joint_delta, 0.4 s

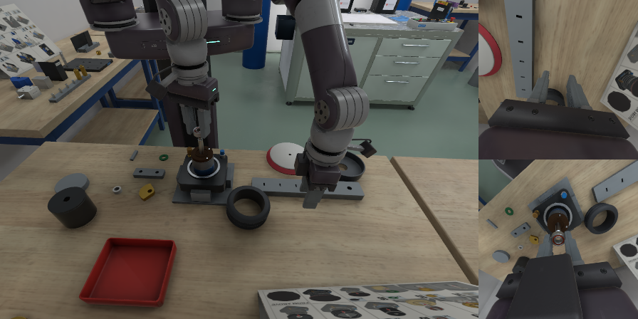R joints -24 27 34 92 0 27 -115, 412 -29 194, 0 0 -100, 65 76 0, 27. L joints -1 73 14 45 0 48 -110, 600 181 96, 0 0 -100, 93 -35 0, 36. Torso joints 881. Base. Camera 851 -71 499, -69 23 -68, 30 95 2

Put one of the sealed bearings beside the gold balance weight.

R500491495504500510500473 B500500500
